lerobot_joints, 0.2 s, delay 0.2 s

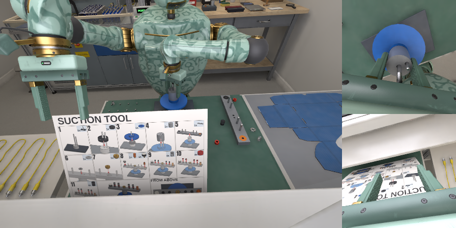R joints 133 26 -95 54 -121 103 -4, 722 -246 335, 50 -2 -87, -1 -100 2, 75. L joints 114 13 -87 117 -115 109 -148, 376 -6 120, -1 0 -100, -61 -79 1, 45. Torso joints 194. Base. Camera 986 -5 577, -72 -2 -70, 2 100 -5
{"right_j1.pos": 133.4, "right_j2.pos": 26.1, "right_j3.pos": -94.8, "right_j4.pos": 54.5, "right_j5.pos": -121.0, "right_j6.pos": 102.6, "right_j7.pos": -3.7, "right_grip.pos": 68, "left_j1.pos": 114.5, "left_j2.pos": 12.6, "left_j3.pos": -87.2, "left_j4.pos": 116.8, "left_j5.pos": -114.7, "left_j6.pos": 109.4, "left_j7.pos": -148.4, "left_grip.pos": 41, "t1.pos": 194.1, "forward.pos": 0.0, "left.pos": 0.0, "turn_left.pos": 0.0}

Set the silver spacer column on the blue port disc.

{"right_j1.pos": 133.4, "right_j2.pos": 26.1, "right_j3.pos": -94.8, "right_j4.pos": 54.5, "right_j5.pos": -121.0, "right_j6.pos": 102.6, "right_j7.pos": -3.7, "right_grip.pos": 68, "left_j1.pos": 114.3, "left_j2.pos": 12.8, "left_j3.pos": -87.1, "left_j4.pos": 117.1, "left_j5.pos": -114.9, "left_j6.pos": 109.1, "left_j7.pos": -148.2, "left_grip.pos": 52, "t1.pos": 194.1, "forward.pos": 0.0, "left.pos": 0.0, "turn_left.pos": 0.0}
